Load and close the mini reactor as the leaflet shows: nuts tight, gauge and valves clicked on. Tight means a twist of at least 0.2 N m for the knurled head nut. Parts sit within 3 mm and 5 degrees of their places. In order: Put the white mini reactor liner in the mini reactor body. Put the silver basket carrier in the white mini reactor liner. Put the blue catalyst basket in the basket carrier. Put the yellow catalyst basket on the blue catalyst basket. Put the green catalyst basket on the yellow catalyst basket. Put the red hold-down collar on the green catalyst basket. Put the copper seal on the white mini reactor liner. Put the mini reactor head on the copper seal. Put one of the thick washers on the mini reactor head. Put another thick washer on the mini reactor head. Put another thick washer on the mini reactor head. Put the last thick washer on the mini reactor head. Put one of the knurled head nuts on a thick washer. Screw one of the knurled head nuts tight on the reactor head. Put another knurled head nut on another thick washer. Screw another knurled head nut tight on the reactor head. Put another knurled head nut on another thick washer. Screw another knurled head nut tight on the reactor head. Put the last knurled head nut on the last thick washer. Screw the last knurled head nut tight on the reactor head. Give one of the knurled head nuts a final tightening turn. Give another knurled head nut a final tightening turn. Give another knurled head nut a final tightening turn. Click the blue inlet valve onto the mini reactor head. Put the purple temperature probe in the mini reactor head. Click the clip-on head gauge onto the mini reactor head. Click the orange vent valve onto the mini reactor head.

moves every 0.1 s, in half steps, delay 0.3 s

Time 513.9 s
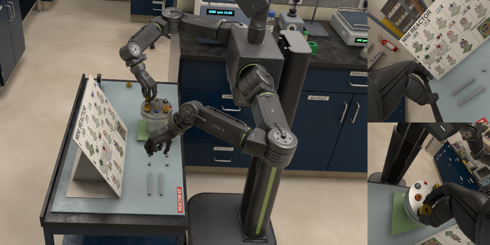C536 R482749639500600500580500440021t512519604i520552605m506553605r491534555l482533550e501692712 L497740538500600500600500505033t512483604i520438606m505438605r492466555l482467550e588703507

R502498502500566502500r500500498e517482544
R500500502500606502500r500500498l500500498
R500500502500630502500r500500498l500500498
R502498502498634500500e539438566
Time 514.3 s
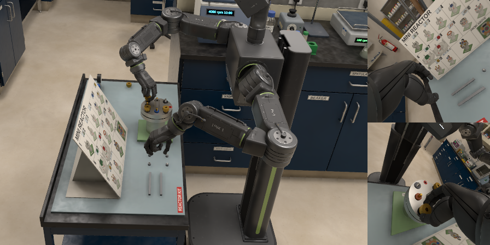C536 R481749639500600500576500435019t512521604i520553605m505552605r492534552l483533547e501692712 L497740538500600500600500505033t512483604i520438606m505438605r492466555l482467550e588703507

R500498502496630500500r500500498l500500498
R502500500494622501500e526384497
R502498502494608501500e521380474
R506498501496596498500i498491497r500501498l500501499e512426479
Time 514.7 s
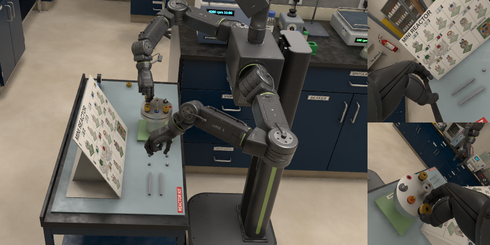C536 R481749639499600502518503402019t512521604i521553605m505553605r492534550l482533545e506686723 L497740538500600500600500505033t512483604i520438606m505438605r492466555l482467550e588703507

R506498501496588498500e504490500
R504500502498596498500
R502498502496616502500
R500498502496632504500t507517495m500490496r500501499l500501500
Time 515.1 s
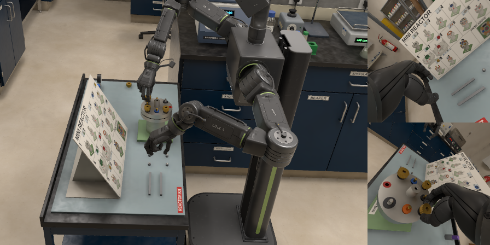C536 R481749639500600502460502408019t511522604i521552605m505553605r492534548l482534543e510669722 L497740538500600500600500505033t512483604i520438606m505438605r492466555l482467550e588702507

R500498502496642504500e462514424
R502498500498646502500e463466379
R502498500500646502500e475426342
R504498502502646502500e496404319
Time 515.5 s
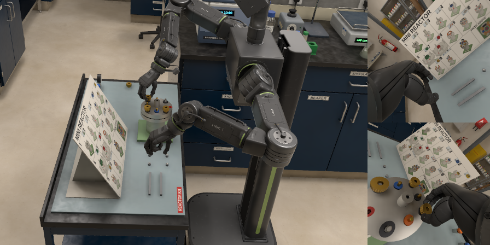C536 R481749639501600501414501448019t510522604i521553605m505554605r492535547l482535543e508674722 L497740538500600500600500505033t512483604i520438606m505438605r492466555l482467550e588703507

R504498502502646502500e518404311
R504498502502646502500e527428326
R502498502502646502500t506515496i497490497r500501500e519470359
R504498502502620502500t502508499i499495499m500495499
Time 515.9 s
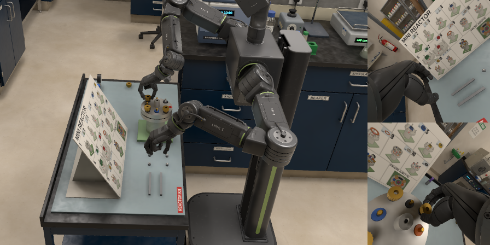C536 R481749639501600499403501525019t511522604i521553605m506554605r492535547l482535543e503666701 L497740538500600500600500505033t512483604i520438606m505438605r492466555l482467550e588702507

R504500500502576500500t499500500i501500500m500501500r500499500
R504500500502508500500t499500500i501501500m500501500r500499500
R504500500502444500500t500499500i500502500m500502500e509480511
R504500500502396500500t501499500i500503500m500502500
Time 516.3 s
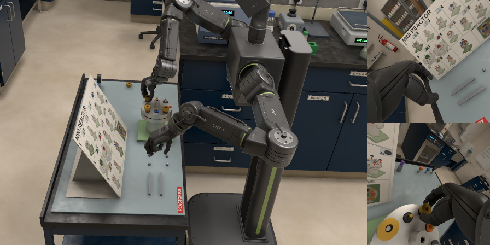C536 R481749639499600499445500583020t512521604i521553605m506554605r492536547l482535543e507658678 L497740538500600500600500505033t512483604i520438606m505438605r492466555l482467550e588702507

R504500500502370498500t501497500i500503500m500503500e504482578
R506500499500360498500t501496500i499505500m500505500r500499502l500500502e486522628
R504498502500358500500t501498500r500499505l501498504e486540652
R504498502498358500500r500499504l500499503e495548657
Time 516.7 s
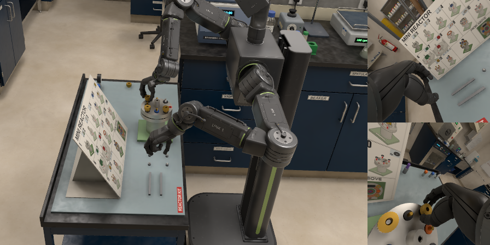C536 R480749639499600500424499565024t511520604i521556605m506557606r492535547l482535543e507656678 L497740538500600500600500505033t512483604i520438606m505438605r492466555l482467550e588702507

R504498502498358500500l500499504e507556654
R504498502500358500500r500501503l500499503e516560645
R504498504500356502500r500500504e522564630
R502498504498368502500e521552596
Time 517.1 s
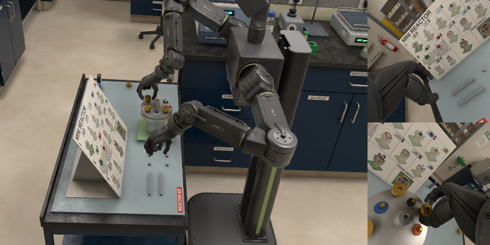C536 R481750639501600501400501492031t512517604i520560605m506561606r492534551l482534547e506660699 L497740538500600500600500505033t512483604i520438606m505438605r492466555l482467550e588702507

R500498504496384500500l501500501
R498496502496400500500e508504521
R494496501496408502500e499546524
R494496499496404502500
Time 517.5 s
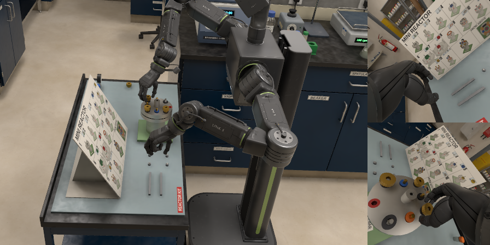C536 R482750639501600503434503425031t512517604i520561605m506561606r492534555l482533549e509668719 L497740538500600500600500505033t512483604i520438606m505438605r492466555l482467550e588702507

R498498502496394500500
R502498504496380498500
R504496504496368496500t500502500i500498500m500497500
R506496501498360496500t500505500i500495500m500494500e461568434
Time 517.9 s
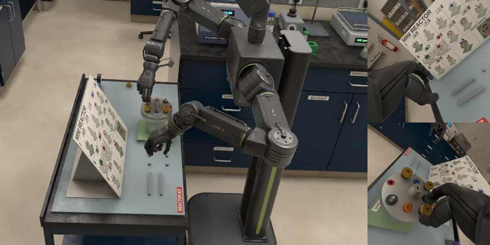C536 R481750639499600503481502402031t512517604i520561605m506561606r492534555l483533550e509674724 L497740538500600500600500505033t512483604i520438606m505438605r492466555l482467550e588702507

R506498499498358498500i500495500e458542412
R504496500498390498500t500504500i500495500m500494500
R504498500498434498500t500499500i500495500
Rm500500499
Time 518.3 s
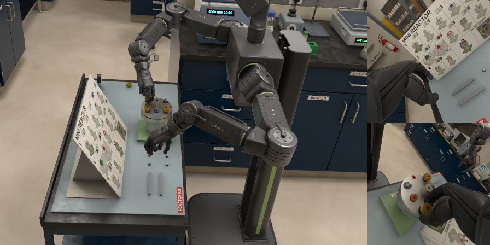C536 R481750639500600501549502413025t512520604i520557605m506557606r492534555l483533550e505690722 L497740538500600500600500505033t512483604i520438606m505438605r492466555l482467550e588702507

Rt500508498i499497499m500497498
Rt501515496i499496498m500494497r500500498l500500498
Rt501515496i499496498
Rr500500497
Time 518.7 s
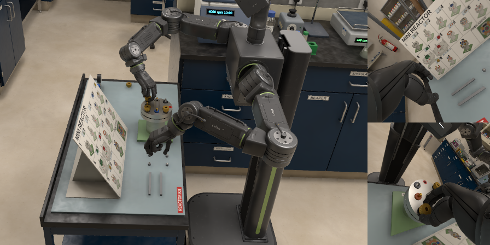C536 R481749639500600500578500438023t513519605i520554606m506555605r492534555l483533550e501692712 L497740538500600500600500505033t512483604i520438606m505438605r492466555l482467550e588702507

Rt501513497i499495499l501500498
R502498502500516502500r500500498e503488508
R502498502500556502500r500500498l500500498
R502498500500598502500
R502500500498626500500r499500498l500500498e539460580
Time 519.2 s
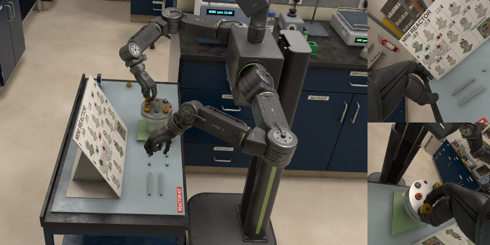C536 R481749639500600500578500438020t512522604i520554605m506554605r492534552l483533548e501692712 L497740538500600500600500505033t512483604i520438606m505438605r492466555l482467550e588702507

R502498500498634500500t502514497m499493498r499500498
R502498500496628500500t502515496i499494498m499492498r500500498l500501498
R502498500496620500500t502517495i499493498m499491497r500501498e526390503
R502498500496608500500t502518495e520386480
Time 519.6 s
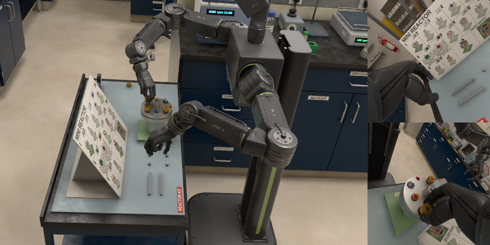C536 R481750639499600502547502412020t512522604i520554605m506554605r492534550l482533545e504689720 L497740538500600500600500505033t512483604i520438606m505438605r492466555l482467550e588703507

R504498502496596498500l500501499e512426481
R504500502496590498500r500501499e505494506
R504500502496596500500e494548515
R500498502496614502500
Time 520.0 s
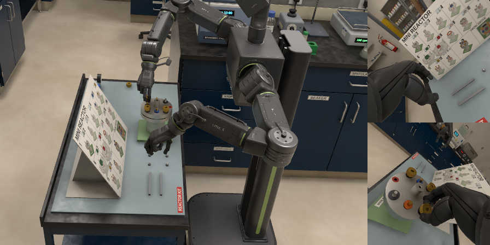C536 R481750639499600502480502402019t513522604i520553605m505554605r492534548l482534544e509673724 L497740538500600500600500505033t512483604i520438606m505438605r492466555l482467550e588702507

R498496502496630504500
R498496500496640504500t504515495i498492497m500488495r500501500e460524432
R498498500498644502500e460478390
R500498500498646502500e470432352
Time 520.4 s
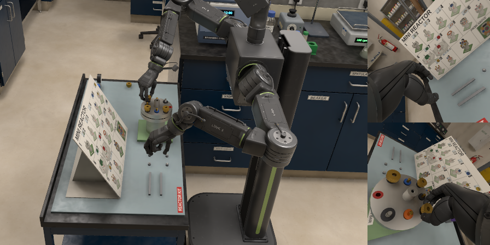C536 R481750639501600502434502425018t511524604i520553605m505556606r492535547l482535543e509675724 L497740538500600500600500505033t512483604i520438606m505438605r492466555l482467550e588702507

R500498502500646502500e487406328
R502498504502646502500t502516495i499493498m500490497e508400316
R502498504504646502500e525410320
R502498504504646502500e527444342
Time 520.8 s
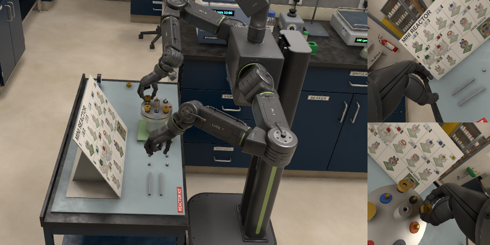C536 R481750639502600499400502492018t512523604i520553605m505555605r492536547l482535543e503674711 L497740538500600500600500505033t512483604i520438606m505438605r492466555l482467550e588702507

R502496504502626502500t501509498i499496499m500494498
R504496502502584502500t500501500i500499500m500499500e509498435
R504496502500522502500t500499500i500501500m500501500
R504498502500452502500t500499500i500501500m500501500e511478505
